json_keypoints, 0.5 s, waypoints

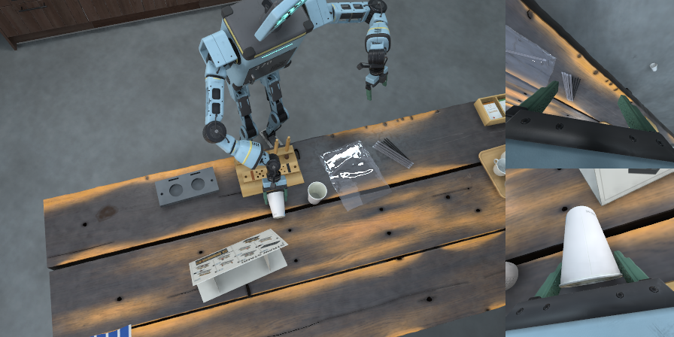R 631 -278 790, 57 -21 -79, -34 -94 1, 86. L 445 404 997, 33 9 -94, -26 96 -1, 110. Base. Camera 1168 -717 2741, -35 20 -92, 50 87 0
{"right": {"points": [562.4, -252.3, 885.4, 649.0, -228.0, 789.7, 612.8, -328.1, 790.7]}, "left": {"points": [405.4, 394.0, 1109.4, 427.9, 466.9, 996.3, 462.3, 341.6, 997.0]}, "base": [0.0, 0.0, 0.000]}

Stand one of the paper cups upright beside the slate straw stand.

{"right": {"points": [542.4, -252.5, 933.4, 629.3, -229.9, 838.4, 591.9, -326.6, 837.7]}, "base": [-0.1, -0.2, 0.000]}
